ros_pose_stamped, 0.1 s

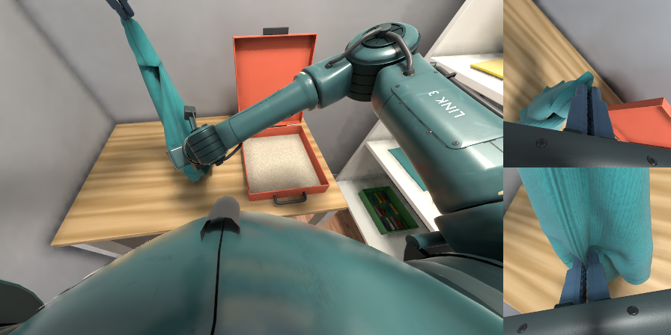R 450 139 159, 55 47 -69, 53 -84 -14, 5. L 566 177 457, 64 7 -77, 48 -82 33, 3. Base. Camera 103 -10 530, 60 -8 -80, -13 -99 0
right_pose: {position: {x: 0.4501, y: 0.1388, z: 0.1590}, orientation: {x: -0.891, y: -0.230, z: -0.351, w: 0.171}}
right_gripper: {position: 0.0045}
left_pose: {position: {x: 0.5663, y: 0.1770, z: 0.4572}, orientation: {x: 0.893, y: 0.295, z: 0.332, w: 0.072}}
left_gripper: {position: 0.0034}
base: {forward: 0.0000, left: 0.0000, turn_left: 0.000}

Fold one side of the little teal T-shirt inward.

right_pose: {position: {x: 0.4344, y: 0.1387, z: 0.1795}, orientation: {x: -0.898, y: -0.221, z: -0.325, w: 0.196}}
right_gripper: {position: 0.0056}
left_pose: {position: {x: 0.5799, y: 0.1873, z: 0.4620}, orientation: {x: 0.902, y: 0.279, z: 0.326, w: 0.045}}
left_gripper: {position: 0.0000}
